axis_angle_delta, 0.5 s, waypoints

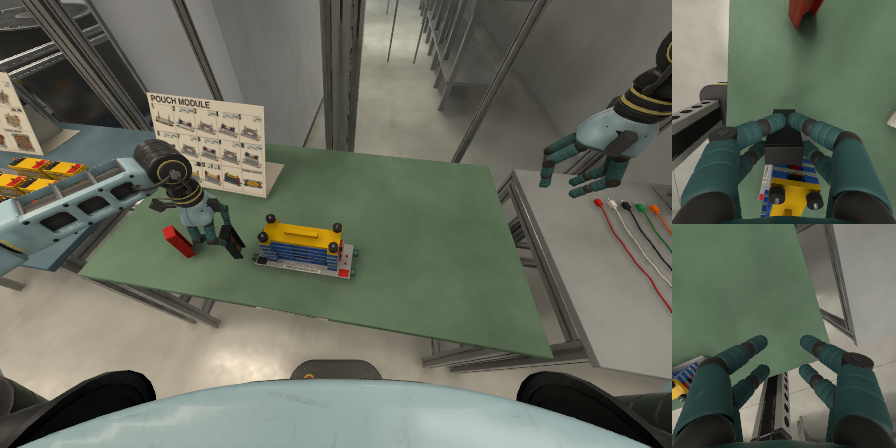R 450 -441 314, 0 0 -100, -53 -85 0, 33, tips 19 -25 131, 19 25 131, -19 25 131, -19 -24 131. L 438 303 142, -1 0 -100, 100 4 -1, 1, tips 19 11 127, 19 -6 125, -19 -26 131, -19 26 131. Base. Head 0 54. Camera 126 0 621, 58 0 -81, 0 -100 0

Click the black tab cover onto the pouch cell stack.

right position: 0.0 -0.1 0.0; gripper: 3.3; thumb: 0.0 0.0 0.0; index: 0.0 0.0 0.0; middle: 0.0 0.0 0.0; ring: 0.0 0.0 0.0
left position: 3.6 -5.1 -0.3; rotation: 0.01 -0.03 -1.00 11.6; gripper: 0.3; thumb: 0.0 0.1 0.0; index: 0.0 -0.1 0.0; middle: 0.0 2.2 -0.8; ring: 0.0 -2.2 -0.8
base: 0.0 0.0 0.0
